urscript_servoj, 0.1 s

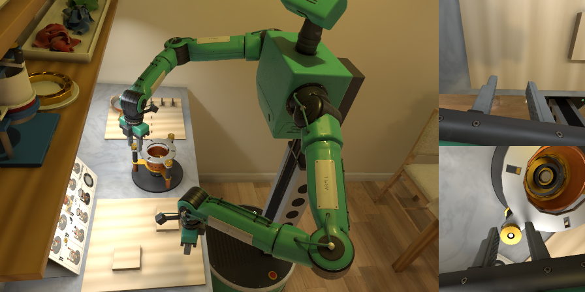R joints 77 15 -90 80 78 -84 -161, 625 -6 155, 0 -1 -100, -73 69 0, 37. L joints 31 72 -52 116 67 -80 30, 445 409 101, 0 0 -100, -17 -99 0, 42. Torso joints 799. Base. Camera 562 965 1015, -21 -73 -65, -98 15 14
servoj([1.3370, 0.2590, -1.5775, 1.3924, 1.3555, -1.4694, -2.8115]) # right
rq_move(168) # right
servoj([0.5343, 1.2552, -0.9056, 2.0198, 1.1632, -1.3900, 0.5309]) # left
rq_move(158) # left
set_torso([0.799])
set_base([0.000, 0.000, 0.0000])

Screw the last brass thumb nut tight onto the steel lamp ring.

servoj([1.3384, 0.2582, -1.5781, 1.3918, 1.3570, -1.4700, -2.8338]) # right
set_base([0.000, 0.000, 0.0001])
